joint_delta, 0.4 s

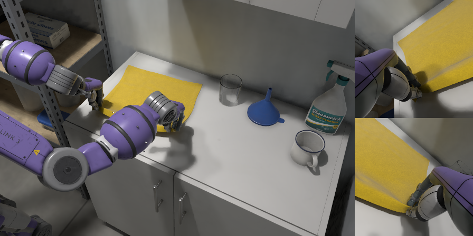R joints 18 44 4 77 57 -56 -24, 451 -464 51, 0 0 -100, 99 13 0, 1, tips 15 38 125, 21 54 125, 4 53 126, -12 47 121. L joints 70 -15 -101 64 -154 80 -79, 419 -193 50, 0 0 -100, -99 -13 0, 0, tips 15 -38 126, 21 -54 126, 4 -53 125, -12 -47 122. Torso joints 527. Camera -163 -823 872, 59 32 -74, 48 -88 0

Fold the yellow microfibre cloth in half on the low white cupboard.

R376557597661528444578499t501514496i500493498m500496498r500500501 L531514547639539648521499t501484495i499509497m500503498r500499500
